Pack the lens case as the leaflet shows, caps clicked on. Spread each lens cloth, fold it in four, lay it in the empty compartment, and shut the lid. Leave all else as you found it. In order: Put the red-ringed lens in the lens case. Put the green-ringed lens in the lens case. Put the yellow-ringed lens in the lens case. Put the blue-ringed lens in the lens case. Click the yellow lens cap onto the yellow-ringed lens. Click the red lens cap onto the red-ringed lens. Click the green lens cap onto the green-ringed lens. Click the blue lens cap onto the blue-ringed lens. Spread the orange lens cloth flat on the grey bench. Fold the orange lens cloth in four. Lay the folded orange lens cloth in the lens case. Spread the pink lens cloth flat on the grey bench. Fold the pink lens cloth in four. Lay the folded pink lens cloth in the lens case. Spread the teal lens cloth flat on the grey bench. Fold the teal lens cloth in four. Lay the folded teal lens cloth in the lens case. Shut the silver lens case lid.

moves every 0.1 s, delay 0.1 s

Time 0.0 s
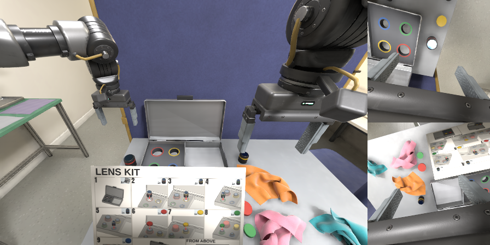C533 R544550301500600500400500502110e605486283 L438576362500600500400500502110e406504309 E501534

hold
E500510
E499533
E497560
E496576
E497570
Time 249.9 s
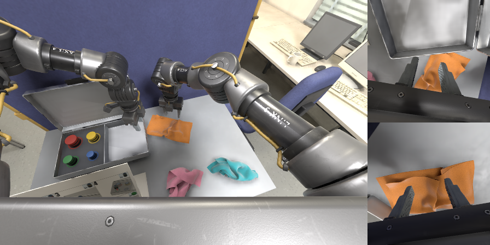C555 R486651367500600500598500480060e524558323 L449636339499600500506500600040e398536326 E500556

R501499508e495497497
hold
hold
hold
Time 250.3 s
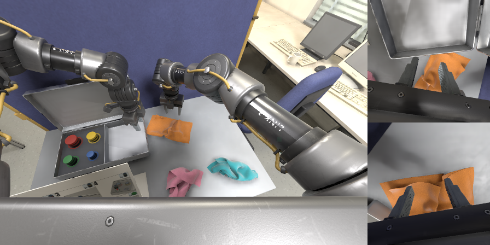C555 R486651369500600500598500480060e522557323 L449636339499600500506500600040e398536326 E500556

R500499500 L500499500
Re502497501 Le499501499
Re503498502 Le498502498
Re504500503 Le498504497
Re505502503 Le498504497
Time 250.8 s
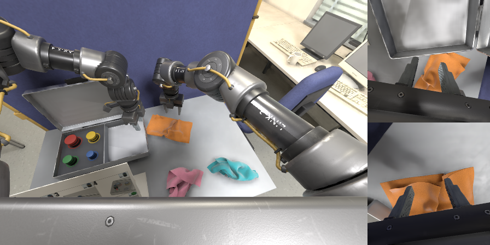C555 R486649369500600500598500480060e523555323 L449634340500600500506500600040e398535325 E500556

Re505503503 Le498505496
Re505504503 Le498505496
Re504504502 Le498506496
Re503504501 Le498506496
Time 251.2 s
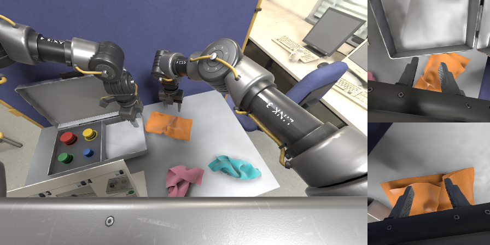C555 R486642369500600500598500480060e525549324 L449627339500600500506500600040e397530324 E500556

Re503505501 Le498506496
Re502505501 Le498505496
R501500500 L500500499
Re500502500 Le500502499
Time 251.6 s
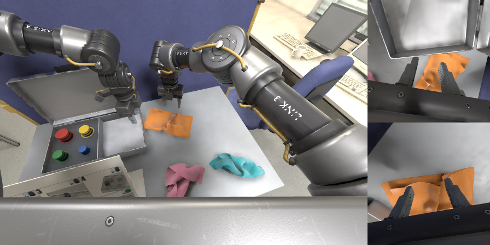C555 R486635369500600500598500480060e526543325 L449619340500600500506500600040e397524322 E500556

hold
hold
L500501500
hold
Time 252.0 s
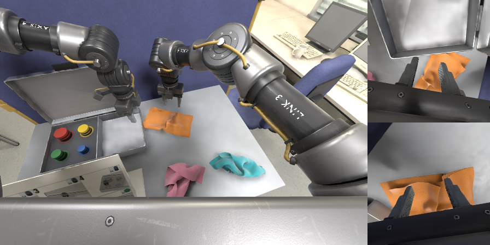C555 R486634369500600500598500480060e526543325 L449619339499600500506500600040e396524322 E500556

hold
R500501500500500500503 L503501500501497499500
R500502500500500500497 L506503499501493499500
R500504499 L510504499502489498500
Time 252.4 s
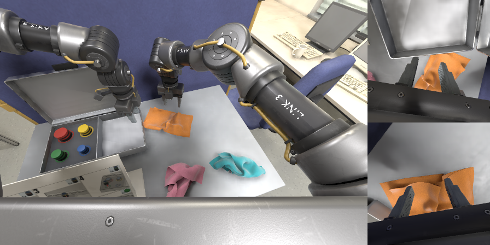C555 R486634369500600500598500480063e526543325 L449619339500600501503499600040e397525323 E500556

R500505499499501500495 L512505499503486498504
R500506499 L514506498503483497500
R500506499 L515507498503482497500
R500506499500501500500 L516507498504482497500
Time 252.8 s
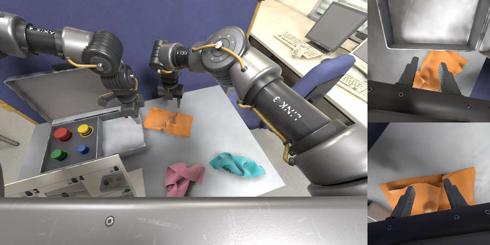C555 R486636369500600499598500479056e525545324 L454622339503600504484496599044e398528324 E500556

R500505500500501500495 L516507498504482497500
R500505500500501500500 L515507498504482497500e511505505
R500505500499501500500 L515507498503482497500e512504505
R500506499 L515507498504482497500
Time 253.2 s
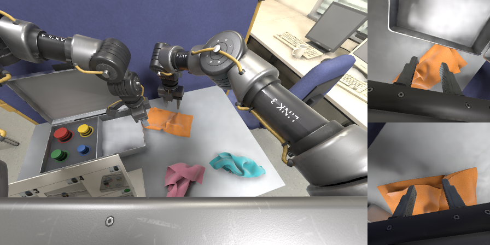C555 R486638369500600499598500478051e525546324 L459624338505599510463493592044e401530326 E500556

R500506499500501500496 L515507498504482497500
R500506499500501500500 L515507498504482497500
R500505499 L515507498503482497500
R500505499499501500500 L515506498503482497500
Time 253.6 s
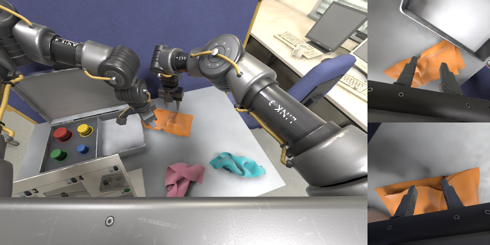C555 R486640369500600498597499477047e524549324 L466627337505598517438490578044e409532329 E500556

R500505500499501500496 L514506499504482497504
R500506500 L514508499504482497500
R500506500500501500500 L513511501503482497497
R500506499 L512515504502481497500
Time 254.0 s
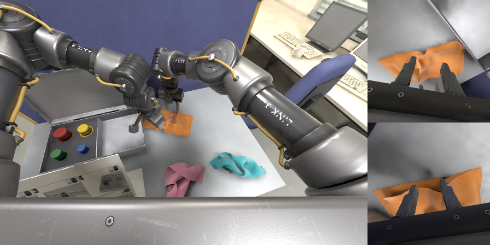C555 R486642368500600497597499476043e523550323 L471629337505597522423490563048e414534330 E500556

R500505500500502500497 L511519507501482496500e515514504
R500505500 L508521508500484496500e509516503
R500504500 L506521508499486496500
R500503500 L505517507499489497500
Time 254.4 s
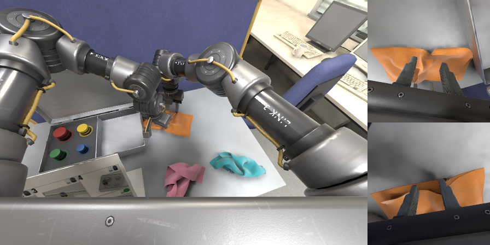C555 R486644368500600497596499474040e523552323 L475636340504597524409493540045e420541332 E500556

R500503499499500500500 L504512505500492498500
L502506503
hold
hold
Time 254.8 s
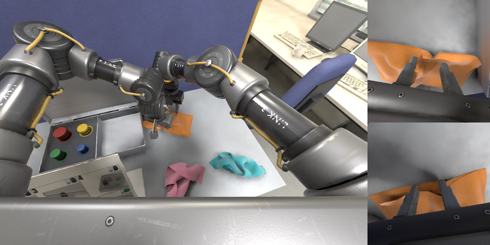C555 R486645368500600496596499474040e522553323 L476640341504597524405496531045e421544333 E500556

L500500499500499500500
hold
L501500500500500500500
R501501500 L501502501500501500507
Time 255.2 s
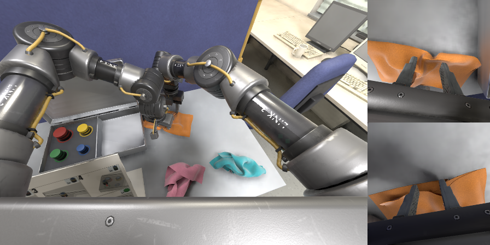C555 R486645368500600496596499474040e522553323 L476641341503597524405496531045e421544333 E500556

R501502499 L503505501
R501504499 L503509501
R500504499 L502511501
R500505500 L501511501
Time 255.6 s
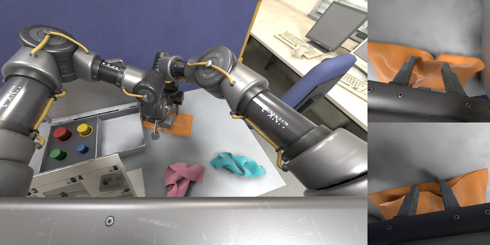C555 R486646368500600496596499474039e522554323 L477644342503597524405496531052e422547333 E500556

R500504500 L500510500
R500504500500500500497 L500508499
R500503500
L500502500
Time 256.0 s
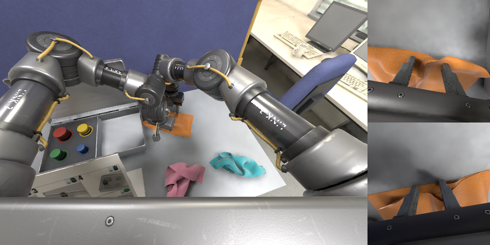C555 R486647368500600496596499474039e522555323 L477646342504597524405496531052e422549333 E500556

hold
hold
hold
R500502500500500500497 L500502500500500500492
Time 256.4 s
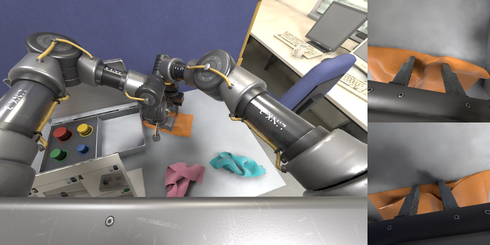C555 R486647368500600496596499474037e522555323 L477647342504597524405496531052e422550333 E500556

L500501500
hold
R501501500
R501501500500500500495 L499501500500500501495
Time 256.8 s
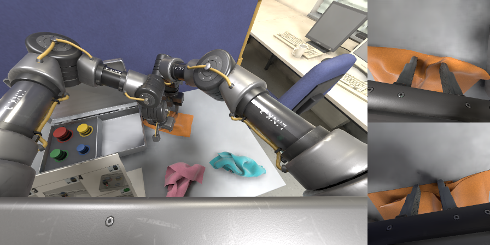C555 R486647368499600496596500474034e522555323 L477647342504597524405496531044e422550333 E500556

hold
hold
hold
R500502500500500499494 L499501501500500500493
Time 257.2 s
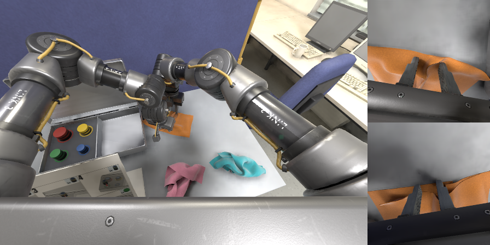C555 R486647368499600496596500474029e523555323 L477647342504597524405496531039e422550333 E500556

R500501500
R501501499
hold
R501501500500500500497 L500501500500500501494
